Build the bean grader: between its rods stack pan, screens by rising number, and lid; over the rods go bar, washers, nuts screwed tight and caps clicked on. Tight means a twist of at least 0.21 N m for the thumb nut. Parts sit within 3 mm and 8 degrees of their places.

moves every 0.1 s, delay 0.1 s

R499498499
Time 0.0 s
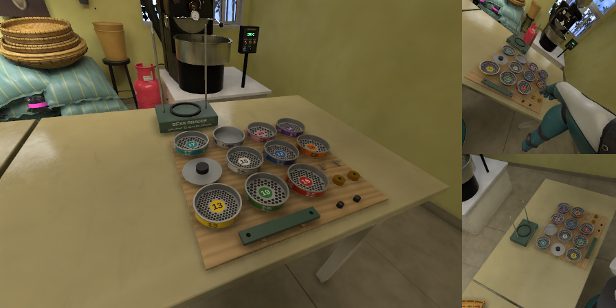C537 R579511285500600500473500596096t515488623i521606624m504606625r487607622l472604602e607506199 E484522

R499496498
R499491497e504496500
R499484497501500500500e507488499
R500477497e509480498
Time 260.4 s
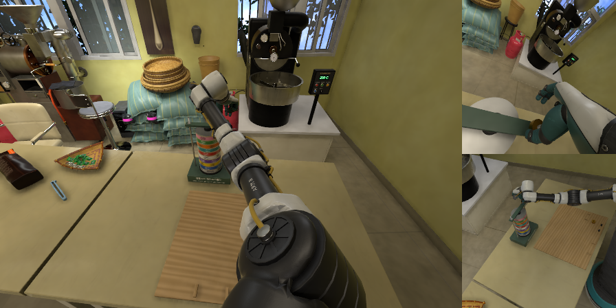C538 R493604448503600506535494594064t516505624i524584625m506584625r490541566l478539559e509584349 E438538

R502499506t499511500
R504499505
R505498504t497507499
R506497503t496505499
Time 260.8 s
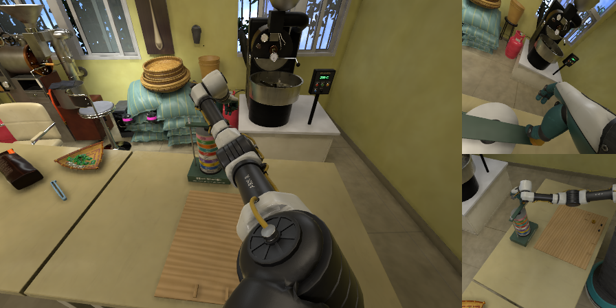C539 R493605451503600506535494593057t519513625i524584625m506584625r490541566l478539559e505581349 E438538

R506497503t495502499
R507497502t494500500
R508498501t493498500
R510498500t493497500
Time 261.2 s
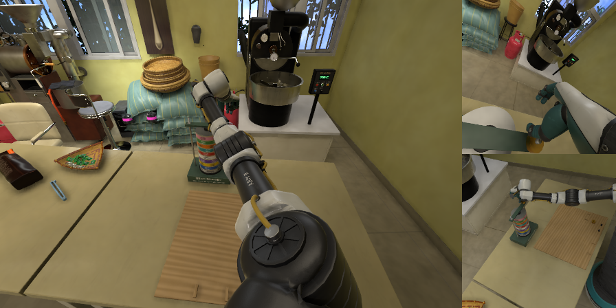C539 R495604453503600506535493593054t518515624i524584625m506584625r490541566l478539559e503578349 E438538

R510498499t493496500
R510498497t493494500
R509498495t494493500
R508498494t494492499
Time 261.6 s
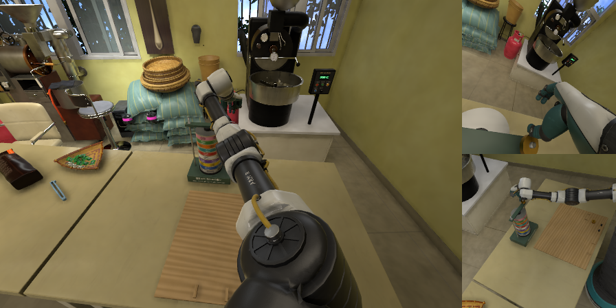C539 R498604453503600506535493593054t515515625i524584625m506584625r490541566l478539559e504577349 E438538

R508498493t495491499
R507498492t496490499
R506499491
R504499491t500491500
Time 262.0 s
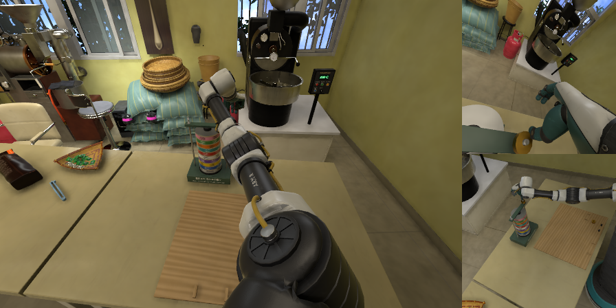C539 R500604452503600506535493593057t511512624i524584625m506584625r490541566l478539559e508579349 E438538

R503499490t501491500
R502499490t503492500
R501499490
R500499490t505495500
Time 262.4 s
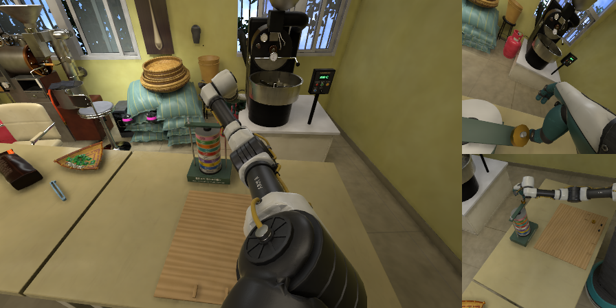C539 R501604450503600506535493593062t510507624i524584625m506584625r490541566l478539559e514582349 E438538

R499499490t505496500
R499498490t505498500
R497498491
R496498492t504499500
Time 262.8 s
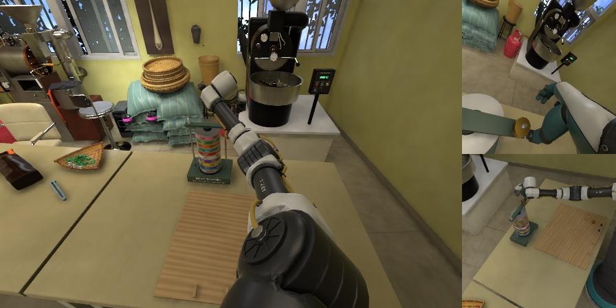C539 R501604447503600506535493594064t514505624i524584625m506584625r490541566l478539559e519584348 E438538

R495499493t504500500
R495499494t503502500
R494498495t502503500
R493498496t502504500
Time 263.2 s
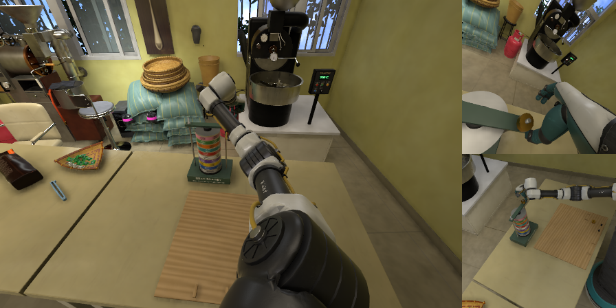C539 R499604445503600506535493594065t516505624i524584625m506584625r490541566l478539559e520585348 E438538

R493498497
R492498497t503504500
R492498499t503504501
R492498500t504504501
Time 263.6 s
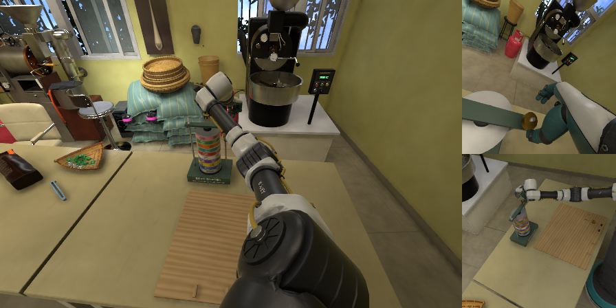C538 R497604444503600506535493594063t514506624i524584625m506584625r490541566l478539559e518586348 E438538

R493498502t504505501
R494498503
R495499504t504506500
R496499505t503507500
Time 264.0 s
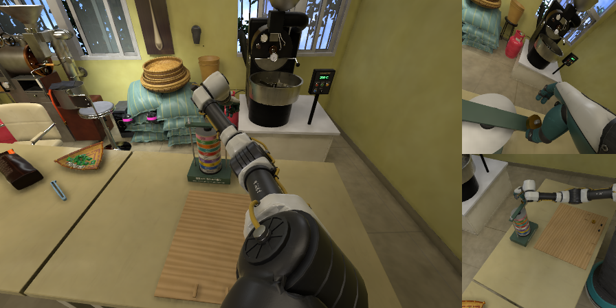C538 R494604446503600506535494594064t515505625i524584625m506584625r490541566l478539559e513586348 E438538

R497498506t503508500
R498498506t501508500
R499498505t500508500
R501498505t499508500
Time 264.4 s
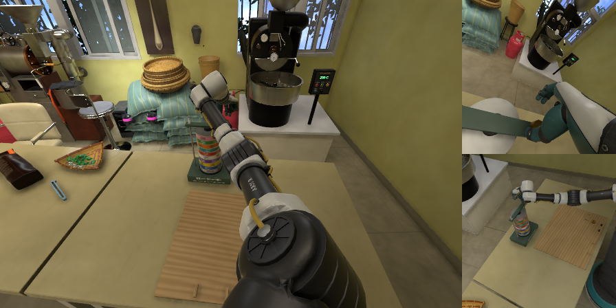C538 R493604448503600506535494594062t518507625i524584625m506584625r490541566l478539559e508584348 E438538

R502498505t498507500
R504498505t497506500
R505498504
R506498503t495504499
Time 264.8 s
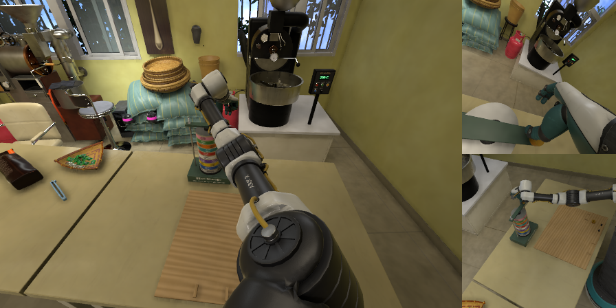C539 R493605451503600506535494594058t519511625i524584625m506584625r490541566l478539559e504580349 E438538

R507498503
R508497502t494502499
R508497501t493500500
R509497500t493498500
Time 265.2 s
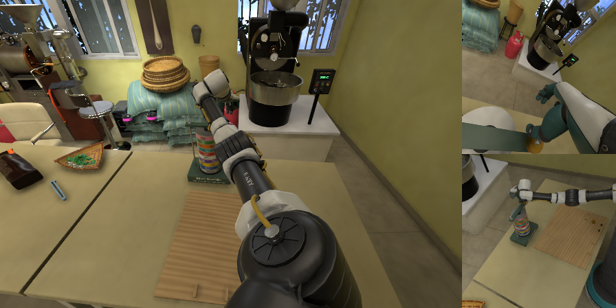C539 R495605453503600506535493593055t518514624i524584625m506584625r490541566l478539559e503578349 E438538

R510497498t493497500
R510498496t493496500
R509498495t494495500
R508498494t494493500
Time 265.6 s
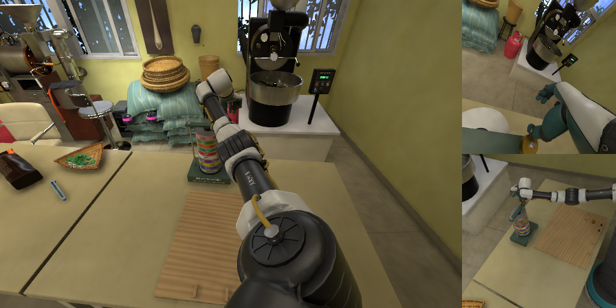C539 R497604453503600506535493593055t515515624i524584625m506584625r490541566l478539559e505577349 E438538

R508499493t496492499
R507499492t497491499
R506499491t498491499
R505499491t499491500
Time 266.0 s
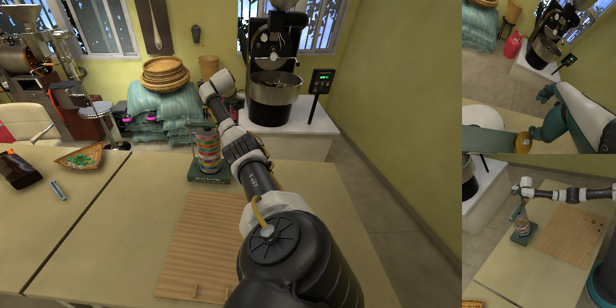C539 R500604452503600506535493593057t511512624i524584625m506584625r490541566l478539559e508579349 E438538

R504499490t501492500
R502499490t502493500
R501499490t503494500
R500498490t504494500
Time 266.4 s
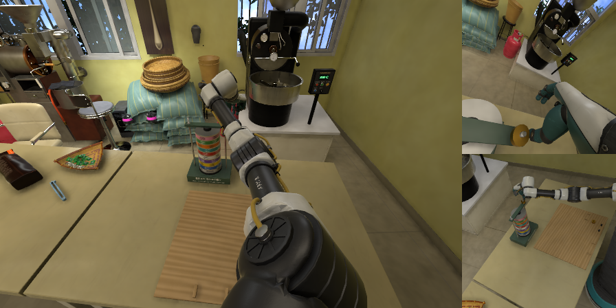C539 R501604450503600506535493594062t511508624i524584625m506584625r490541566l478539559e514582349 E438538

R499498490t504496500
R498498491t505499500
R497498492
R496498492t504502500
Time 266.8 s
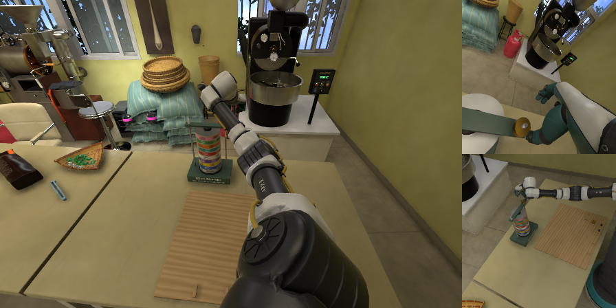C539 R501604447503600506535493594065t514504624i524584625m506584625r490541566l478539559e519584348 E438538

R496498493t503502500
R495498494t503503501
R494498494
R492498495t504502501
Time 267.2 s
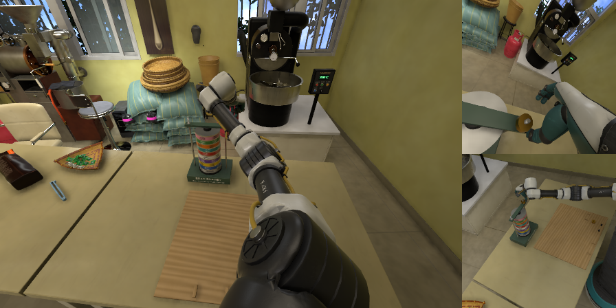C539 R500604445503600506535493594063t514507624i524584625m506584625r490541566l478539559e520585348 E438538

R492499496
R491499498
R492498499
R493498500t505502500
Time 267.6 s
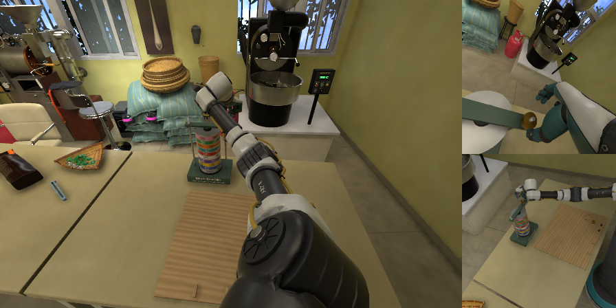C538 R497604444503600506535493594062t514507625i524584625m506584625r490541566l478539559e518586348 E438538

Rt505503500
hold
Rt504505500
Rt503505500
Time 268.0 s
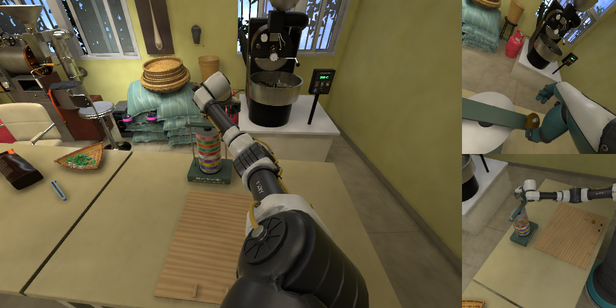C538 R495604445503600506534493594063t516506625i524584625m506584625r490541566l478539559e516586348 E438538

hold
R498498501t502506499
R496498502
R495498503t502507500
